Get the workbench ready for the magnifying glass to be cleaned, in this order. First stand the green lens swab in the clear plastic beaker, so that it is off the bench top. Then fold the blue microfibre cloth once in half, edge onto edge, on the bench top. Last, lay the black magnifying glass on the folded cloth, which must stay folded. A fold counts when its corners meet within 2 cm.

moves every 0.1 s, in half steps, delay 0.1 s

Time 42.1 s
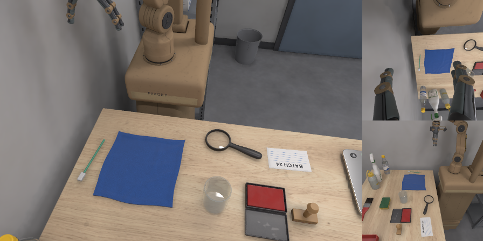C550 R449582400500600500599500484106t500437622i510562623m490562623e477547439

R497500499
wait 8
R498502497
R495508491502500499500t500506500i500494500m500494500
R492514486503500498500t500512500i500489500m500489500
R488526477505500497500i500489500m500489500
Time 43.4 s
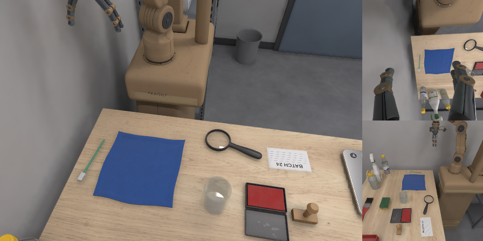C550 R448583399500600501599500484105t500440623i510559624m490559624e476547438

R484538467507502496500t500510499i500490499m500490499
R481550458509502495500t500507500i500490499m500490499
R479558454509502495500t500506500i500489496m500489496
R481558453505502497500t500505500i500488491m500488491
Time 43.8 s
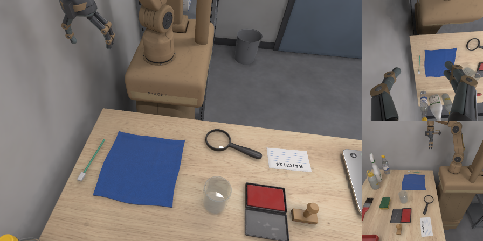C550 R445593391504600507598497483079t500452622i510545623m490545623e472550431

R481558453503502498500t500506498i500487487m500487487
R481560453503502498500t500507494i500489489m500489489
R482562455502504499500t500508491i500490493m500490493
R482562455500504500500t500509489i500490498m500490498
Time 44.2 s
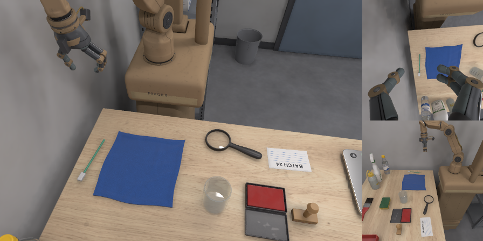C550 R442606381507599511598496481055t500460619i510530610m490530610e466555421

R483560457t500511490i500494499m500494499
R483560457498502501500t500509494i500495500m500495500
R483562457498504501500t500507497i500496500m500496500
R484562458497504502500t500505499i500497500m500497500
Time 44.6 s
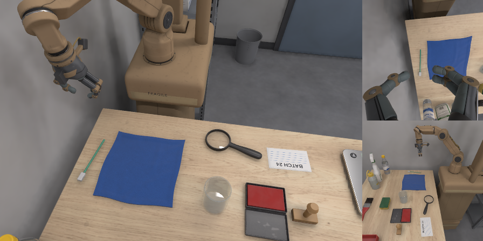C550 R438620372507599512598496478036t500472608i510522609m490522609e462563412

R484562458495504503500t500506500
R484564458495504503500t500506500
R484564458493504504500t500508499i500497499m500497499
R485564460491504505500t500502500i500499500m500499500
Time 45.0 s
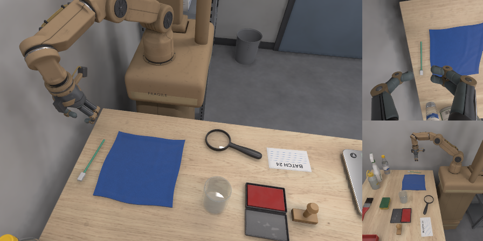C550 R435635363506599510597497475027t500478608i510520609m490520609e458574404

R485564460491504505500t500501499i500497499m500497499
R485564460490504504500t500499500i500501500m500501500
R484564463489504505500
R487560468490502506500t500499501
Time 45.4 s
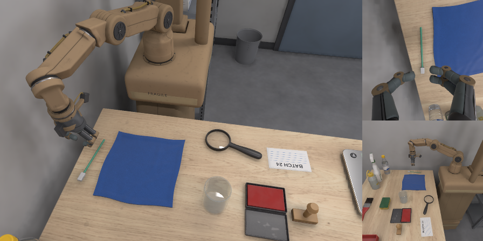C550 R432649354503600504596499472024t500480607i510518609m490518609e456586399

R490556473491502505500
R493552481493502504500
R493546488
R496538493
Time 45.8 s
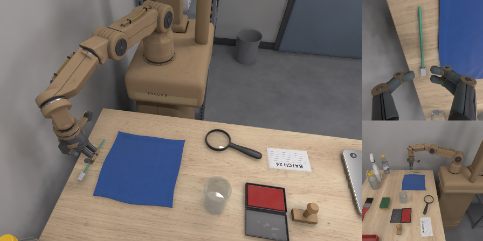C550 R431662350499600500596500471025t500479608i510519609m490519609e456596397

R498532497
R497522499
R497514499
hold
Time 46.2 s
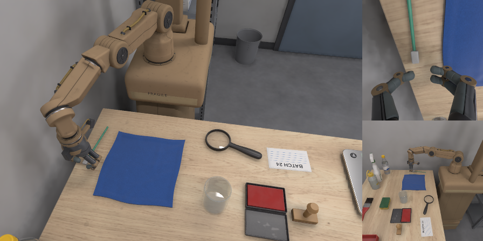C550 R431668349499600499596500471025t500479608i510519609m490519609e455602396

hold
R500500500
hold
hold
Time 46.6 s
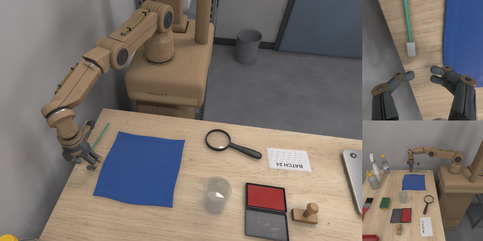C550 R431668349499600499596501471025t500479608i510519609m490519609e455603396

R497498511
R499496524
R502494541
R502494553502502499500
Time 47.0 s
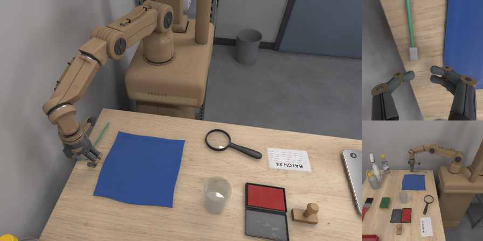C550 R431668353499600499596500471025t500479608i510519609m490519609e455596397

R502498560
R502504557
R502506546
R501506532503500498500
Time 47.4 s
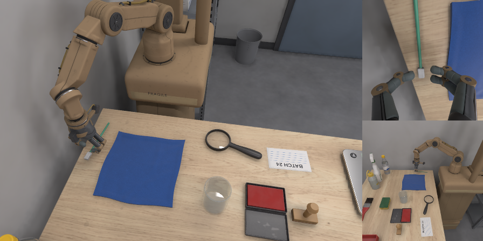C550 R431668365499600499596500471025t500479608i510519609m490519609e455581402

R501504516
hold
R500500500
hold
hold
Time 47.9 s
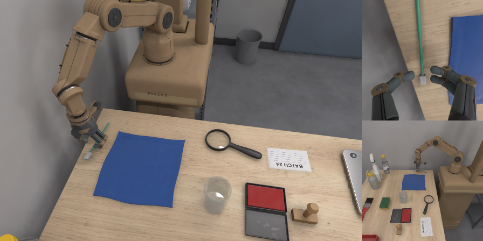C550 R432668368500600500596500471025t500479608i510519609m490519609e454579403

R498506501
R498510501
R498510501
R498510501
R498512501
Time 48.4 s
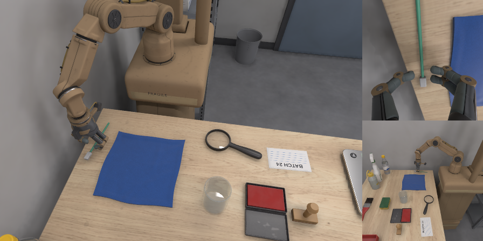C550 R432670368500600500596500470025t500479608i510519609m490519609e454580403

R498512501
R498510501
R498510501
R498512501
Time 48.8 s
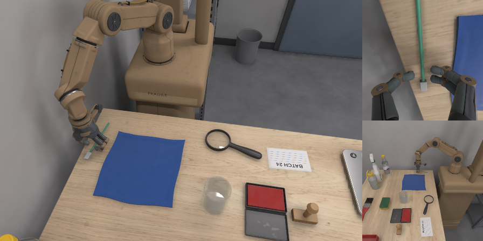C550 R431672368500600500596500470025t500479608i510519609m490519609e453582403

R499512498
R499512498
R500510500
R500500500
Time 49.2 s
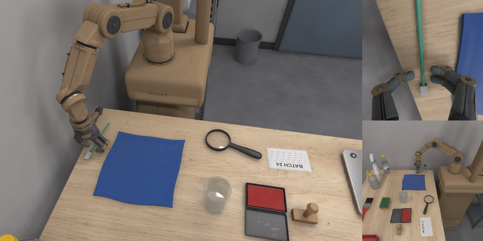C550 R431675368500600500596500471025t500479608i510519609m490519609e453583402

hold
hold
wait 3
Rt500503500i500498500m500498500
R498500501t500506500i500496500m500496500
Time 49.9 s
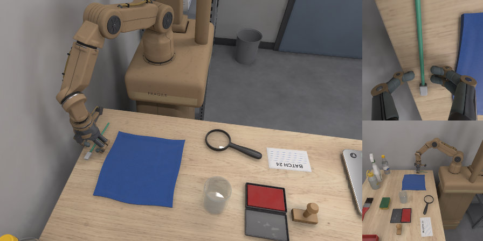C550 R431675368500600500596500471026t500479608i510519609m490519609e453583402

hold
Ri500496500m500496500
Rt500502500i500496500m500496500
Rt500502500i500496500m500496500
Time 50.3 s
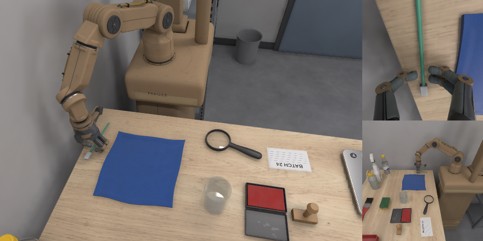C550 R431675368500600500596500470016t500485608i510515609m490515609e453583402

Rt500502500i500496500m500496500
Rt500503500i500496500m500496500
Rt500503500i500496500m500496500
Rt500504500i500496500m500496500
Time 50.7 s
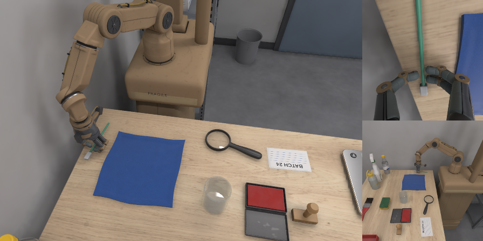C550 R431675368500600500596500471009t500487608i510511609m490511609e453583402

Rt500504500i500496500m500496500
Rt500504500i500496500m500496500
Rt500502500i500495500m500495500
Rt500500499i500499500m500499500
Rt500502498i500499499m500499499
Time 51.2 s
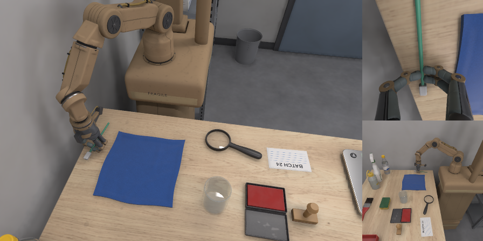C550 R431675368500600500596500471002t500490609i510506609m490507609e453583402

R499504498t500503497i500499498m500498498
Rm500498498
Rt500504498i500497499m500497499
hold
hold
R498502501
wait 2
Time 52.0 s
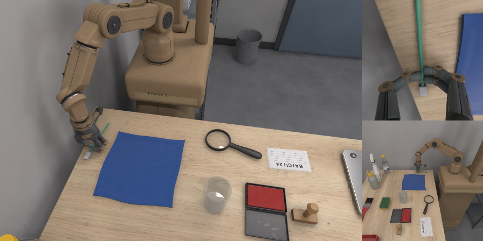C550 R431675368500600500596500470001t500491607i510506609m490506609e453583402

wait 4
R497496499
R497486499
R499474498
R506460494499500503500
R513450487
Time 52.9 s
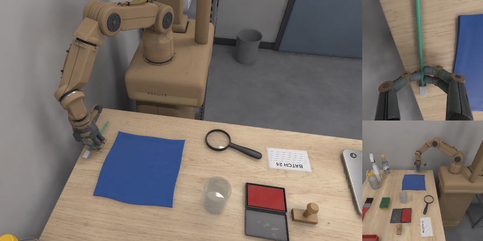C550 R431672368500600500596500470001t500491608i510506609m490507609e454581403

R527446472500500507500
R544444454497502514500
R564448440493504519500
R575452430489502523500
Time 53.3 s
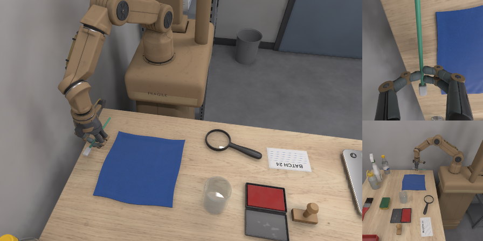C550 R438660362493600499595506470001t500491608i510506609m490507609e461574403

R581452429484502524500
R585452431479502523500
R586452433474500523500
R586450438470498523500
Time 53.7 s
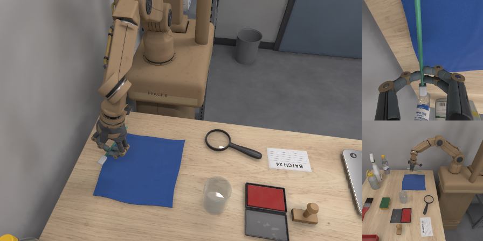C550 R455649346474596488592520466001t500491608i510506609m490507609e476571401

R588450441466496521500
R589450443463494520500t500503500i500497498m500497498
R591450449459492518500
R593450452457490517500
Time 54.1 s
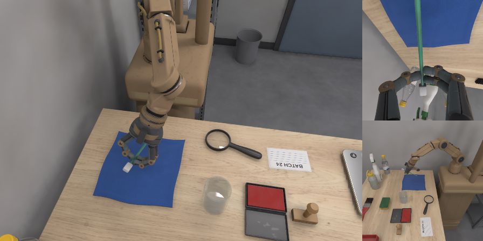C550 R475637332458584465588528463001t500491608i510506609m490507609e490570401

R595454453456488516500
R597458455452486513500
R599464458449486505500t500504497i500497498m500497498
R601472461448486499500
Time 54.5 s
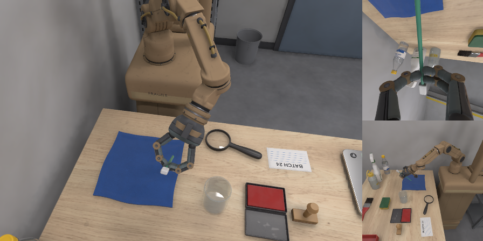C550 R497626321453561436588526460001t500491609i510506608m490506609e502573403

R590480468454486493500
R576488474459488487500
R552496482471492487500
R529500489482494490500
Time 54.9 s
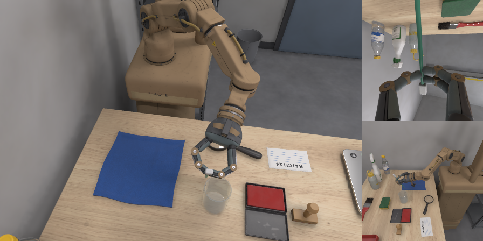C550 R518621314462536415592508462001t500491609i510506608m490506608e511580403

R511500495
hold
hold
hold
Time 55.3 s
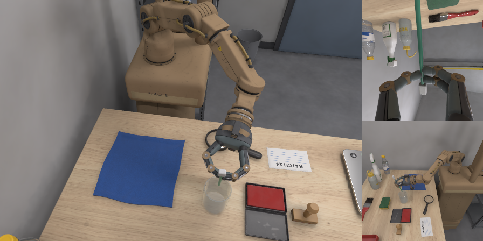C550 R522620312466531411593502464001t500491608i510506608m490506608e513583403

hold
R496500500
R493500500
hold
R494500499
hold
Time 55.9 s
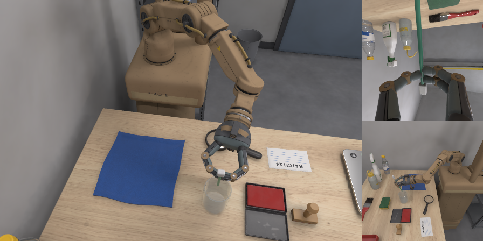C550 R522620312466531411593502464001t500491608i510506608m490506608e513583403

hold
R498518504
R499538506
R501554506
